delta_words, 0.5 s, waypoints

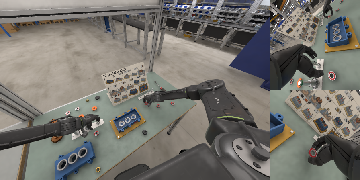R 103 660 479, 0 100 0, -54 0 84, 29, tips 13 18 104, 21 60 105, 6 60 105, -8 34 49, -18 34 44. L -263 582 254, 0 100 0, -36 0 -93, 48, tips 13 -9 105, 20 -69 106, 5 -69 105, -8 -34 56, -18 -33 50. Base. Head -20 45. Camera 1562, 0 71 70, 100 0 0

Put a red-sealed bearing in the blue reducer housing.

R up 7 tipaway 0 close 14t501512497i499494499m500493498r500500500l500500500 L left 19 down 66 near 16 cw 7 open 1t500501500i500500500m500500500r500500500l500500500 B500500500
